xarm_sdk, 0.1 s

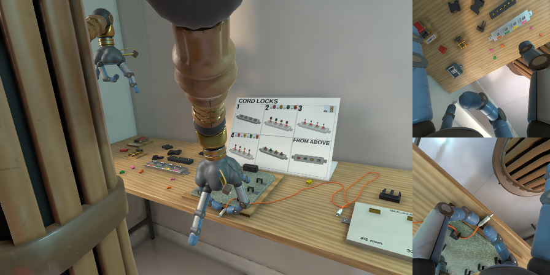R 300 -214 8, 14 -4 -99, 27 96 0, 20, tips 0 -20 163, 146 0 157, 0 20 163, -146 0 158. L 578 341 344, 0 0 -100, 0 -100 0, 195, tips 0 110 179, 144 0 159, 0 -110 179, 26 0 114. Base. Camera -325 -431 419, 89 36 -27, 36 -93 -8
right.set_servo_cartesian([300.5, -214.3, 7.9, 179.9, 8.1, 164.6])
right.set_gripper_position(86)
right.move_thumb(0.0, -19.6, 162.5)
right.move_index(145.9, 0.0, 157.4)
right.move_middle(0.4, 19.7, 162.7)
right.move_ring(-146.0, -0.2, 157.6)
left.set_servo_cartesian([577.7, 341.0, 343.7, 180.0, 0.1, 0.0])
left.set_gripper_position(850)
left.move_thumb(0.0, 110.0, 178.8)
left.move_index(144.4, 0.0, 159.1)
left.move_middle(0.0, -109.9, 178.8)
left.move_ring(26.0, 0.0, 113.9)
base.move(0.0, 0.0, 0.0)

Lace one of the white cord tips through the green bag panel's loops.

right.set_servo_cartesian([299.9, -213.9, 5.5, 179.9, 8.1, 164.8])
right.move_index(145.3, 0.0, 158.2)
right.move_middle(0.4, 19.8, 162.6)
right.move_ring(-145.9, -0.2, 157.7)
left.set_servo_cartesian([577.5, 341.0, 343.8, 179.9, 0.1, 0.0])
left.move_thumb(0.0, 109.8, 178.8)
left.move_index(146.4, 0.0, 157.6)
left.move_ring(26.1, 0.0, 113.6)
base.move(0.0, 0.1, 0.0)
